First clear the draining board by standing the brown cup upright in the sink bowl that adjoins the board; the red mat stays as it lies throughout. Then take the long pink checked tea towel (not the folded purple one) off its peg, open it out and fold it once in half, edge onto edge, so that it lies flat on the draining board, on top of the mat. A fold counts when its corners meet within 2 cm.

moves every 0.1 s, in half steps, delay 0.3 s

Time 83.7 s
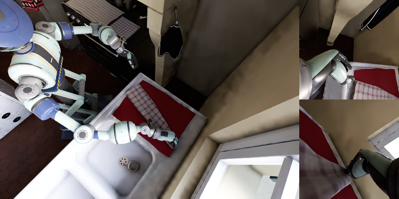C565 R547726279546579459587450501000t513549622i521545624m503548626r487547621e418694287 L482708410541541419456431443020t515471625i521436626m504436625r487435622e401701493

R494490498
R496488498
R498490498
R500494498
R502498496
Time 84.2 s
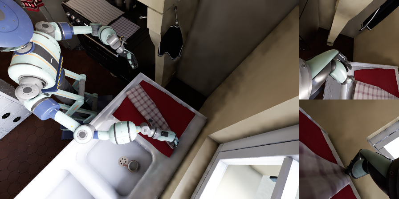C565 R547725278546579459587450501000t513549622i521545624m503548626r487547621e419693287 L482708410541541419456431443020t515471625i521436626m504436625r487435622e401701493

R504500498
R502504498
R498504498
R494502500
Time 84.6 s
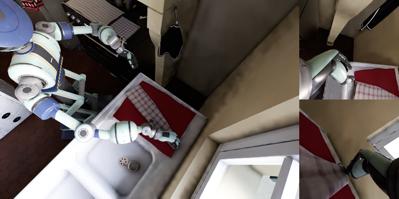C565 R549724277546579459587450501000t513549622i521545624m503548626r487547621e421692290 L482708410541541419456431443020t515471625i521436626m504436625r487435622e401701493

hold
hold
hold
Rt506523487
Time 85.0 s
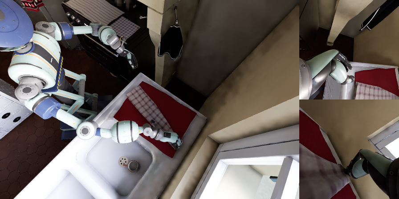C565 R550725277546579459587450501000t513549622i521545624m503548626r487547621e422692291 L482708410541541419456431443020t515471625i521436626m504436625r487435622e401701493

R488498502t505513493i499497498m501497497r500505501
R486496500t503494500i501510502m500507500r499514501
R486496500t502481503i501516502m499516502r500516500
R484494502t502480503i501518501m500512500
R484494502i499514501m501509500r501506500
R484492500m501503499
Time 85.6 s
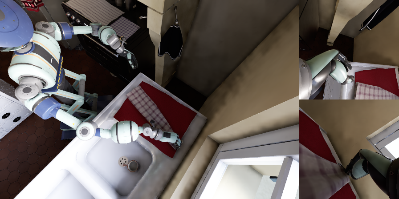C565 R549725276546579459587450500000t512547621i522551625m503555626r487559622e421692290 L482708410541541419456431443020t515471625i521436626m504436625r487435622e401701493

R484492502i499501500r500501500
R486492502
R486490502
R484486502
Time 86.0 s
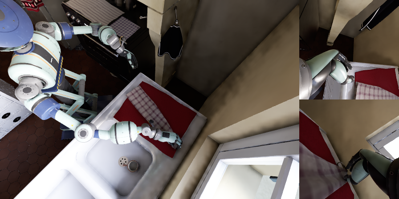C565 R548724277546579459586450500020t515530624i521565626m504564625r488565622e419692288 L482708410541541419456431443020t515471625i521436626m504436625r487435622e401701493

R484482500
R482476503
R482470505
R482468503
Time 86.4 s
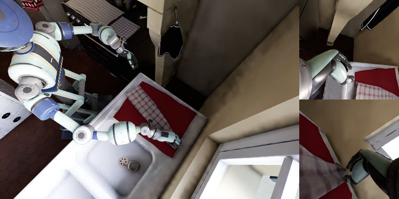C565 R546722277546579459587450500020t515529624i521565625m504564625r487565622e418692286 L482708410541541419456431443020t515471625i521436626m504436625r487435622e401701493

R484470504e512486514
R486476502e514486516
R488482502
R490490502
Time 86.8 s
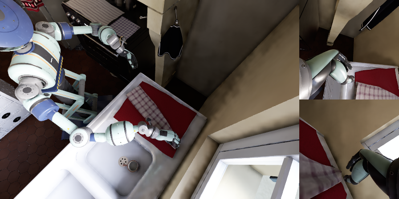C565 R544716277546579459587450501020t515529624i521565625m504564625r487565622e416691282 L482708410541541419456431443020t515471625i521436626m504436625r487435622e401701493

hold
hold
hold
R496498500 L496498484504504498500
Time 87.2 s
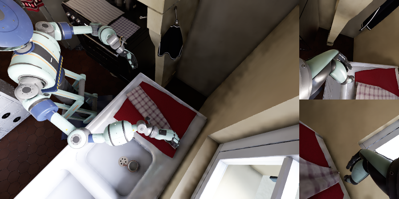C565 R542713278546579459587450500020t515529624i521565625m504564625r487565622e415689280 L482708410541541419456431443020t515471625i521436626m504436625r487435622e401701493

L493496462510508496500
L488496434518514493500
L486496412524518491500
L483494398526520489500e550476421
L483494392528522489500e548470415
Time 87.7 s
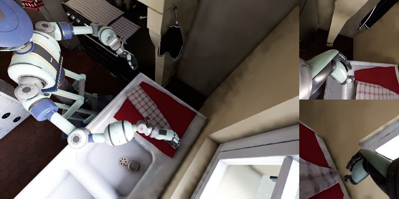C565 R543713278546579459587450500020t515529624i521565625m504564625r487565622e415688280 L482708405539544419452435441020t515471625i521436626m504436625r487435622e405700488

L483496392528524489500e543470409
L481496392528522489500e537470405
L481500398526520491500e529474405
L483504404524520491500e521476409
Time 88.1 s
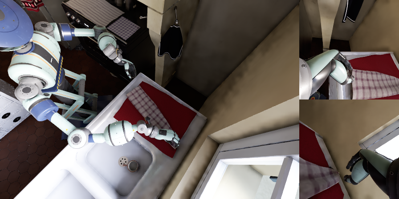C565 R543713278546579459587450500020t515529624i521565625m504564625r487565622e415688280 L479708383530558424438451439020t515471625i521436626m504436625r487435622e415694471

L486512412522516491500e514482416
L486518420518514491500e508488424
L484520424516514494500e506474432
L486522426516512494500e504458434
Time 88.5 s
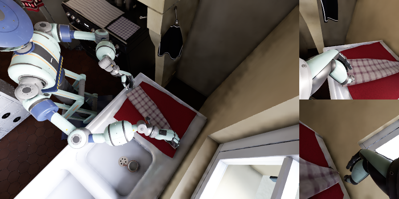C565 R543713278546579459587450500020t515529624i521565625m504564625r487565622e415689280 L476709362523570432426468441020t515471625i521436626m504436625r487435622e420688452

L486520428514512494500e500460434
L486522428514512494500e494478426
L486522430516512494500
L486518434514512496500
